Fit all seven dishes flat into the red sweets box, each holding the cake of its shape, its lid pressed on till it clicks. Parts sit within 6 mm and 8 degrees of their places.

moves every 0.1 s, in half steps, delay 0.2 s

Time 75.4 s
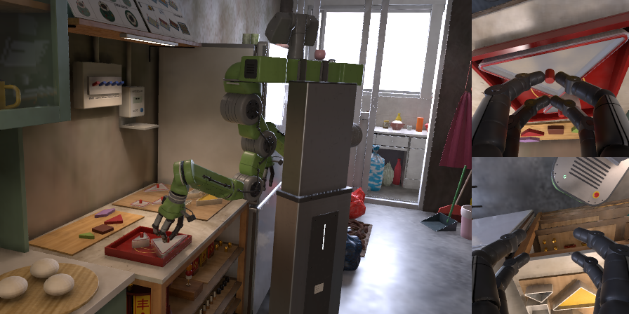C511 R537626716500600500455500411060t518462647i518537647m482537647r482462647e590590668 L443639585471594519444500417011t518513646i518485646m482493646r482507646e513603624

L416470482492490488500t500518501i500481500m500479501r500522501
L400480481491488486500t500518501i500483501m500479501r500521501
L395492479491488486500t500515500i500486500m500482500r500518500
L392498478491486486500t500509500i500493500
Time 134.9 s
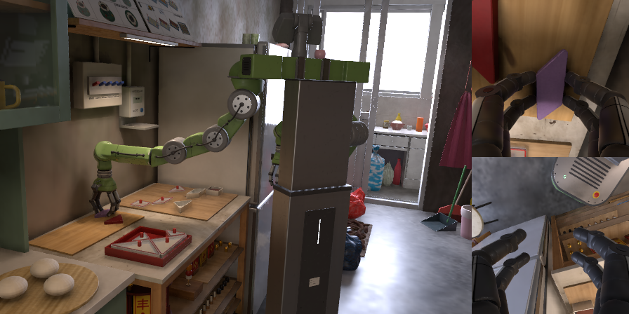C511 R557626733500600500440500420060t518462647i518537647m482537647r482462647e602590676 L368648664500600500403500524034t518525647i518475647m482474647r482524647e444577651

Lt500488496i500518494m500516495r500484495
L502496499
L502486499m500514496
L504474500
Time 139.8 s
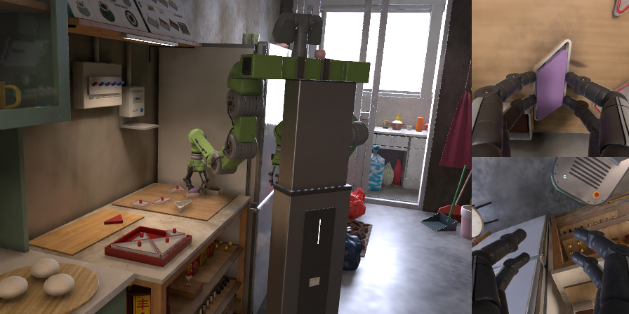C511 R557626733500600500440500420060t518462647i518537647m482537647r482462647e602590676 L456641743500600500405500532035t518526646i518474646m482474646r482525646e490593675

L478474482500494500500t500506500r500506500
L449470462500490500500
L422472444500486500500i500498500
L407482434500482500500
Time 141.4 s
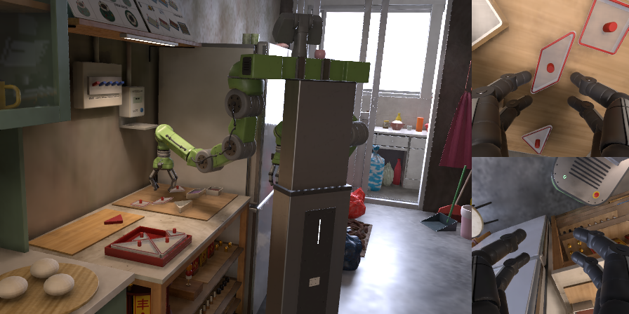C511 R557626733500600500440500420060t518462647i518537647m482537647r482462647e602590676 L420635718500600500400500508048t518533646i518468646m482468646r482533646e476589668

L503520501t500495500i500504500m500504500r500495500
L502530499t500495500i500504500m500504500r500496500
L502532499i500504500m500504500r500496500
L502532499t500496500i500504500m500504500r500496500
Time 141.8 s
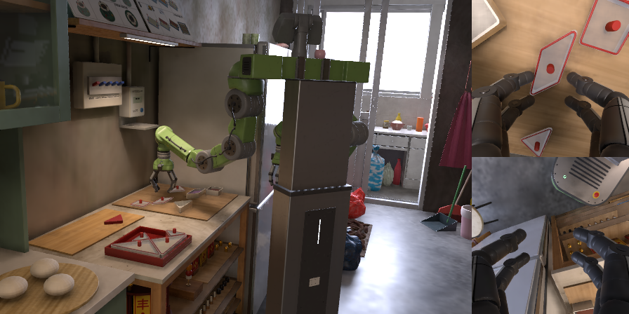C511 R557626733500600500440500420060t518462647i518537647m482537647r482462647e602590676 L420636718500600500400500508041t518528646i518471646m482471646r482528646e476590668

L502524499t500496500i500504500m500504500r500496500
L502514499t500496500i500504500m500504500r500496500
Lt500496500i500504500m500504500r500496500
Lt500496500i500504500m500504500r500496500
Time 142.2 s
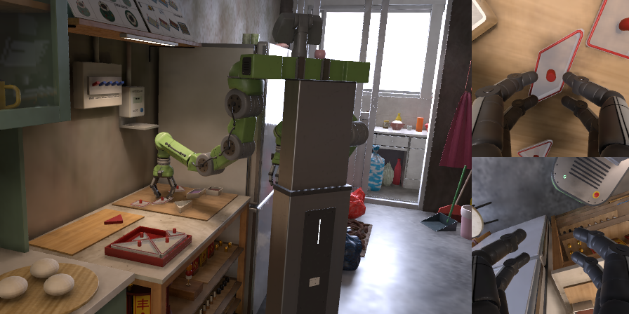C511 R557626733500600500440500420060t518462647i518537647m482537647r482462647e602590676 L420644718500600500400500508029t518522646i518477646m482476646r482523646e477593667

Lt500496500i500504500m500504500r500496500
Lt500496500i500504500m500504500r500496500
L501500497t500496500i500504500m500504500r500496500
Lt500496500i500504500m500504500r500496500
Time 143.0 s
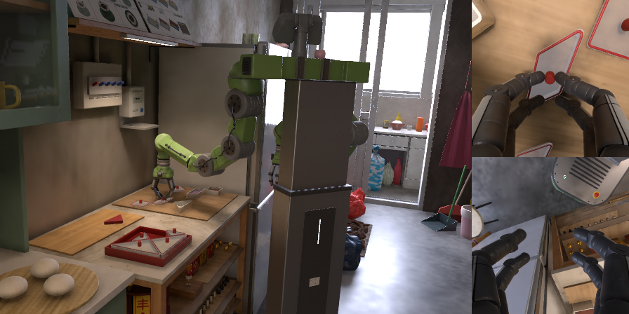C511 R557626733500600500440500420060t518462647i518537647m482537647r482462647e602590676 L420645718500600500400500508011t518512646i518485646m482485646r482514646e477593667

Lm500504500r500496500
L502498499m500504500r500496500
Lm500504500r500495500
Lm500504500
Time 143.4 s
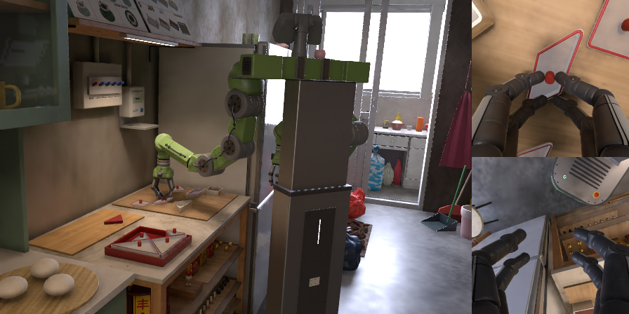C511 R557626733500600500440500420060t518462647i518537647m482537647r482462647e602590676 L420645718500600500400500508012t518513647i518485647m482490646r482510646e477593667

Lt500494498i500508497m500507497r500493497
Lt500482491i500526487m500524486r500476485
Lt500498499i500503499m500504498r500496498
L504496498t500487493i500519491m500520489r500480489
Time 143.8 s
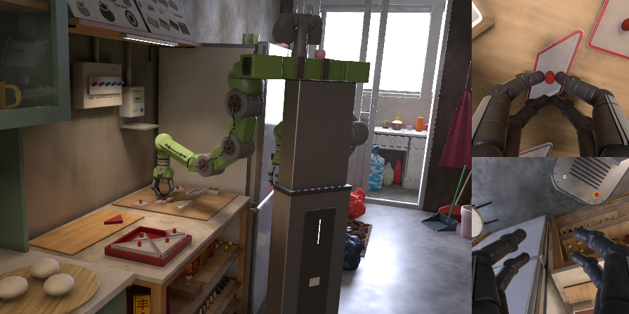C511 R557626733500600500440500420060t518462647i518537647m482537647r482462647e602590676 L420645718500600500400500508010t518512647i518486646m482493647r482506647e477593667

Lt500476486i500534479m500535476r500465476
L502498499t500469481i500541471m500541467r500458467
Lt500471482m500541468
hold
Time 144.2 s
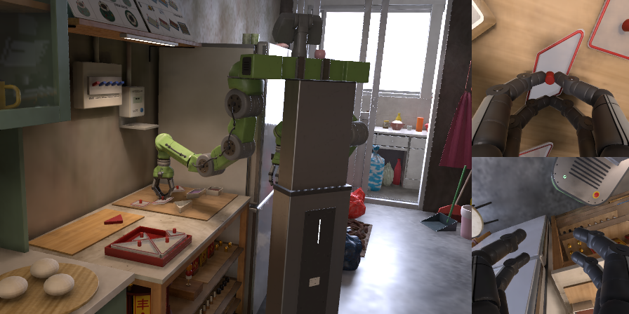C511 R557626733500600500440500420060t518462647i518537647m482537647r482462647e602590676 L420645718500600500400500508006t518510645i518488645m482495645r482504645e477593667

L502492499r500460468
L502484499
L505470502
L512454507
L529452524
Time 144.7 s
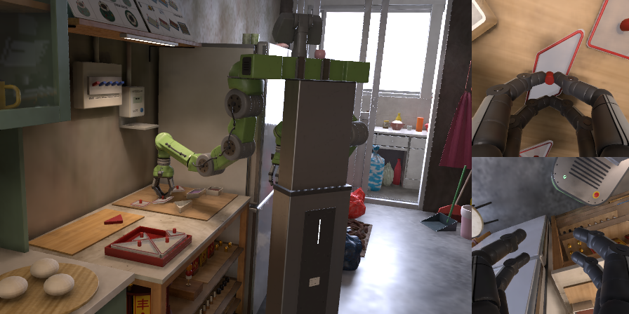C511 R557626733500600500440500420060t518462647i518537647m482537647r482462647e602590676 L420644718500600500400500508005t518509645i518488645m482495645r482504645e477593667

L549464543
L565478558
L572490563500498500500
L573496565500498500500
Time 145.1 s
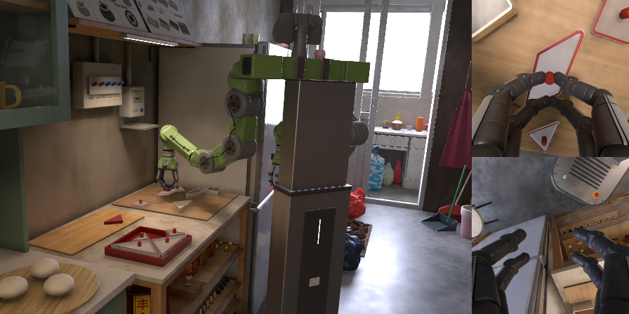C511 R557626733500600500440500420060t518462647i518537647m482537647r482462647e602590676 L426635723500600500400500508005t518509645i518488645m482495645r482504645e479590669

L575498564
L574500562
L568498561
L556498549
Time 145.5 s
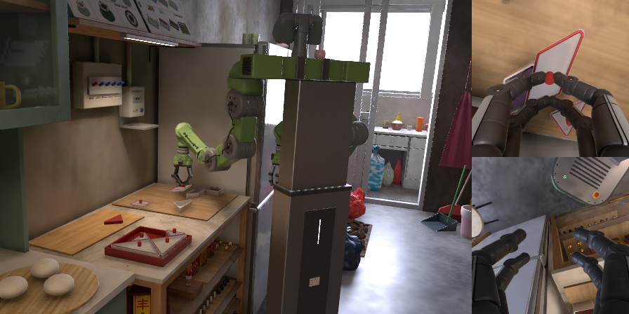C511 R557626733500600500440500420060t518462647i518537647m482537647r482462647e602590676 L440634736499600500400499507005t518509645i518488645m482495645r482504645e484590675

L536498529
L518498514
hold
L501498497
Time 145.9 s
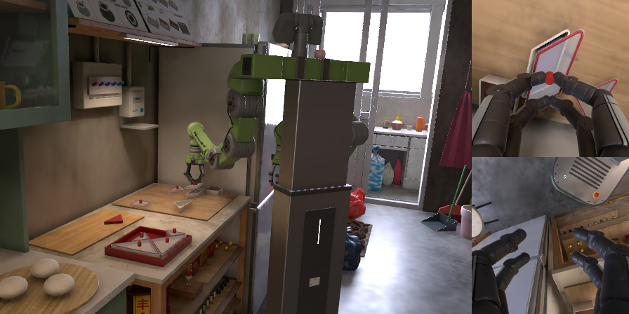C511 R557626734500600500440500420060t518462647i518537647m482537647r482462647e602590676 L454634748500600500400500507005t518509645i518488645m482495645r482504645e487589681

hold
hold
L505504496
L507510492502500499500
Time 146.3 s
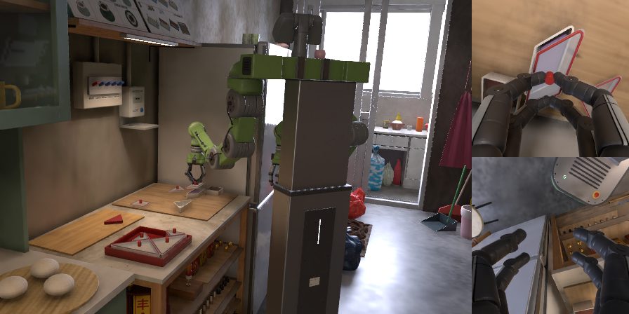C511 R557626733500600500440500420060t518462647i518537647m482537647r482462647e602590676 L455634749500600500400500507005t518509645i518488645m482495645r482504645e487589681

L506516490
L507518492502500499500
L505516496
L503514496
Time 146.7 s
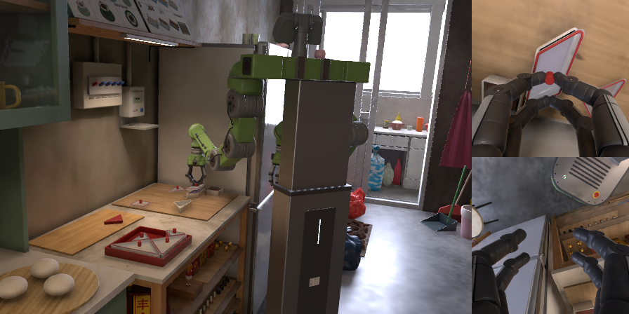C511 R557626733500600500440500420060t518462647i518537647m482537647r482462647e602590676 L456636748500600501400500507005t518509645i518488645m482495645r482504645e488591680

L501514497
L499512498
L500512500
L501512497
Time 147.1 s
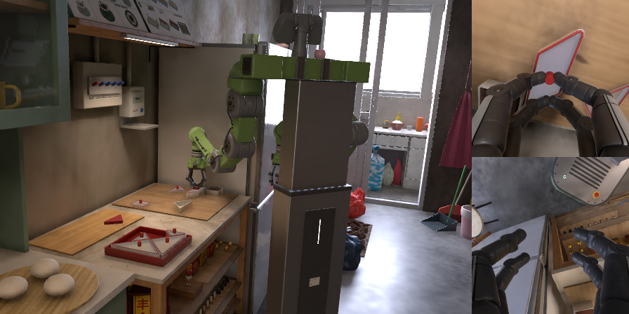C511 R557626733500600500440500420060t518462647i518537647m482537647r482462647e602590676 L456640747501600501400500507005t518509645i518488645m482495645r482504645e489592678

L501514497
L501516497
L501516497
hold
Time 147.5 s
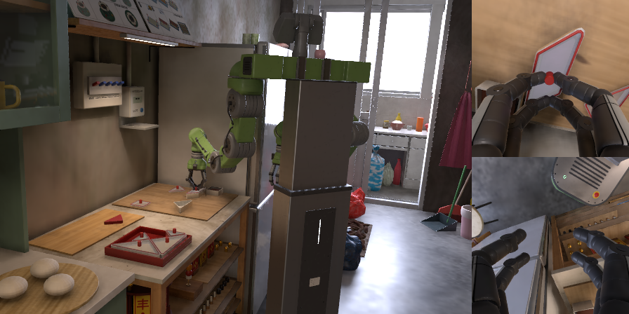C511 R557626733500600500440500420060t518462647i518537647m482537647r482462647e602590676 L456641748500600501400500507005t518509645i518488645m482495645r482504645e489593679

L501514497502500499500
hold
hold
L501500497
L501484497
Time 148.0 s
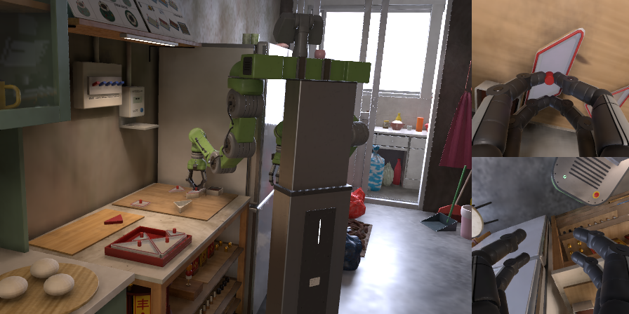C511 R557626733500600500440500420060t518462647i518537647m482537647r482462647e602590676 L456641748500600502400500507005t518509645i518488645m482495645r482504645e489593679

L499454498
L500428496
L498434486
L489454472
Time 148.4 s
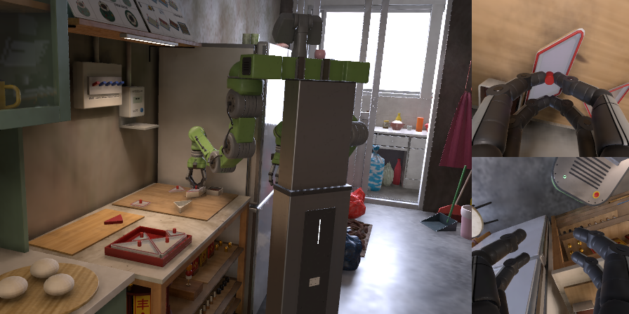C511 R557626734500600500440500420060t518462647i518537647m482537647r482462647e602590676 L456637748501600502400500507005t518509645i518488645m482495645r482504645e489592679

L473478442
L457492414
L448498399
L445498393
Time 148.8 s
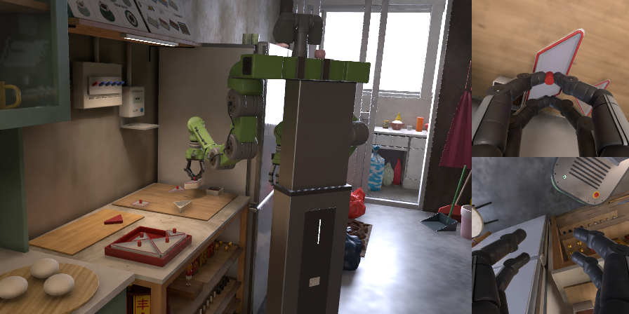C511 R557626733500600500440500420060t518462647i518537647m482537647r482462647e602590676 L453627741500600503400500507005t518509645i518488645m482495645r482504645e488589675

L446498391
L448498390496500502500
L446500391
L446500391
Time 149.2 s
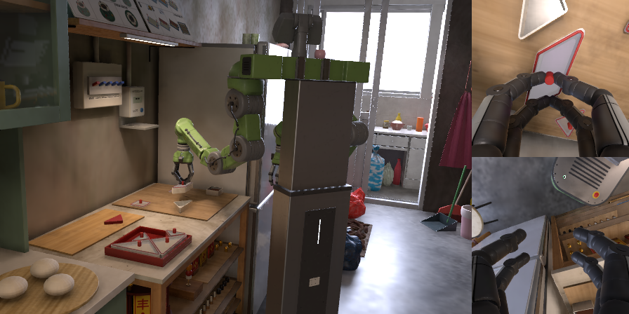C511 R557626733500600500440500420060t518462647i518537647m482537647r482462647e602590676 L442627721501600503400500507005t518509645i518488645m482495645r482504645e488590662

L446498391
L446498391497500499500
L448500390
L451498386
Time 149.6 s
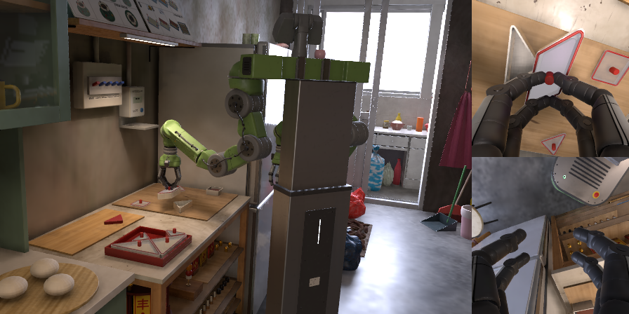C511 R557626733500600500440500420060t518462647i518537647m482537647r482462647e602590676 L430627698500600502400500507005t518509645i518488645m482495645r482504645e489589652

L459498385
L464498382
L472498380
L480498379496500502500
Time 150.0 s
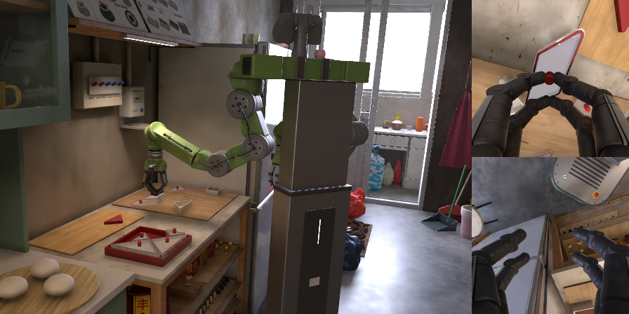C511 R557626733500600500440500420060t518462647i518537647m482537647r482462647e602590676 L418627670501600502400501507005t518509645i518488645m482495645r482504645e487587647

L488498377
L493498377
L495498378
L495498378
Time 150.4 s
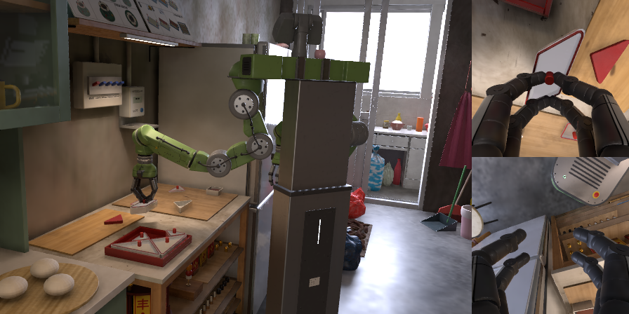C511 R557626733500600500440500420060t518462647i518537647m482537647r482462647e602590676 L413627644501600502400500507005t518509645i518488645m482495645r482504645e487586641

L494502379
L493504377
L495504381
L498504393
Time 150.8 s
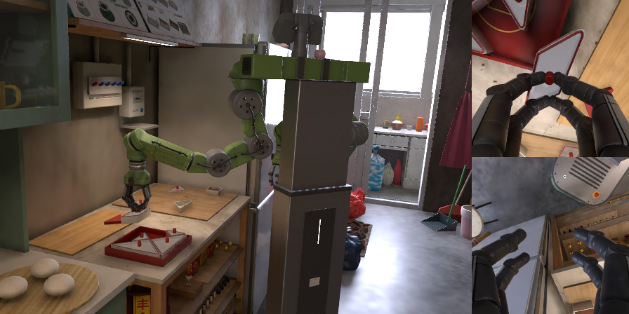C511 R557626733500600500440500420060t518462647i518537647m482537647r482462647e602590676 L411627618500600502400500507005t518509645i518488645m482495645r482504645e484584634

L499500423
L499498456
L500498480
hold
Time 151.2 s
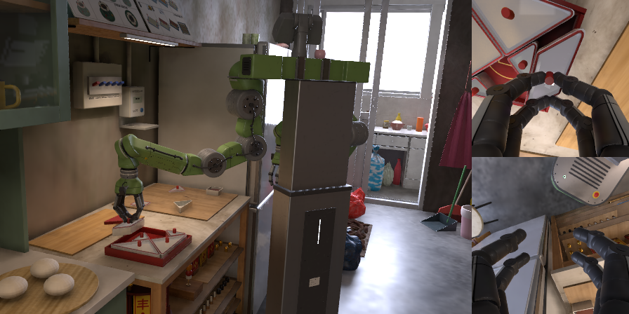C511 R557626733500600500440500420060t518462647i518537647m482537647r482462647e602590676 L410629596501600502400500507005t518509645i518488645m482495645r482504645e478582627

L502498499496498500500
hold
hold
L501500502501500502500
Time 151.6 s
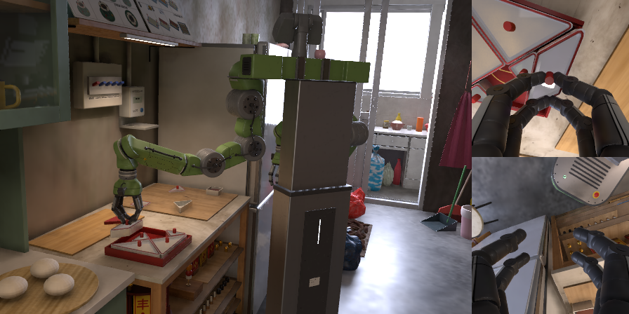C511 R557626733500600500440500420060t518462647i518537647m482537647r482462647e602590676 L410629593500600501400500507005t518509645i518488645m482495645r482504645e478582626

L501506502503500501500
L500512500503500501500
L500518500
L502520499501500502500
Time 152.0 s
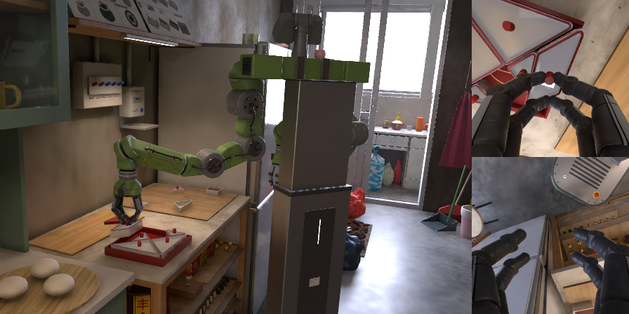C511 R557626733500600500440500420060t518462647i518537647m482537647r482462647e602590676 L410629593500600500400500506005t518509645i518488645m482495645r482504645e478583626

L502520499
L502520499
L503522501
L503522501
